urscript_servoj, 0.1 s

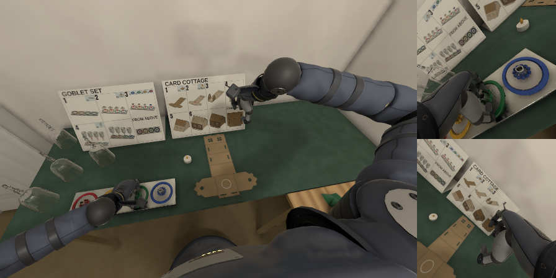R joints 78 72 -70 133 61 -81 61, 461 -261 305, 0 0 -100, 100 0 0, 29, tips 16 17 107, 16 77 107, 6 44 74, -10 40 66, -21 39 60. L joints 44 55 -88 118 11 -55 74, 429 180 16, 0 0 -100, -97 23 0, 20, tips 17 -22 107, 17 -70 108, 6 -45 65, -10 -42 58, -21 -41 53. Torso joints 748. Base. Head -20 51. Camera 121 -26 673, 59 -21 -78, -34 -94 0
servoj([1.3597, 1.2543, -1.2133, 2.3193, 1.0722, -1.4068, 1.0611]) # right
rq_move(179) # right
set_thumb([0.016, 0.017, 0.107]) # right
set_index([0.016, 0.077, 0.107]) # right
set_middle([0.006, 0.044, 0.074]) # right
set_ring([-0.010, 0.040, 0.066]) # right
set_little([-0.021, 0.039, 0.060]) # right
servoj([0.7645, 0.9635, -1.5396, 2.0554, 0.1885, -0.9630, 1.2850]) # left
rq_move(201) # left
set_thumb([0.017, -0.022, 0.107]) # left
set_index([0.017, -0.070, 0.108]) # left
set_middle([0.006, -0.045, 0.065]) # left
set_ring([-0.010, -0.042, 0.058]) # left
set_little([-0.021, -0.041, 0.053]) # left
set_torso([0.748])
set_base([0.000, 0.000, 0.0000])
set_head([-0.3505, 0.8968])

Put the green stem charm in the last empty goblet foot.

set_thumb([0.016, 0.017, 0.106]) # right
servoj([0.7698, 0.9692, -1.5367, 2.0655, 0.1973, -0.9685, 1.2804]) # left
rq_move(194) # left
set_thumb([0.016, -0.020, 0.107]) # left
set_index([0.017, -0.072, 0.108]) # left
set_ring([-0.010, -0.041, 0.057]) # left
set_little([-0.021, -0.040, 0.053]) # left
set_base([0.000, 0.000, -0.0005])
